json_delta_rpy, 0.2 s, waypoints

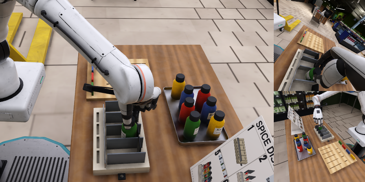R 559 -203 982, -1 1 -100, 23 97 1, 26, tips 22 40 177, 34 87 179, 9 87 178, -14 61 80, -31 59 72. Base. Camera 534 -839 1644, 5 76 -65, 100 -1 6

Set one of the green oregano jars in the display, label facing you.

{"arm": {"position": {"x": 0.0, "y": 0.0, "z": -1.8}, "grip": 0.21, "thumb": {"thumb_x": 0.0, "thumb_y": -0.6, "thumb_z": -0.1}, "index": {"index_x": 0.1, "index_y": 2.2, "index_z": 0.1}, "middle": {"middle_x": 0.0, "middle_y": 2.1, "middle_z": 0.1}, "ring": {"ring_x": -0.2, "ring_y": 0.4, "ring_z": -0.3}, "little": {"little_x": 0.7, "little_y": -0.2, "little_z": 0.6}}}
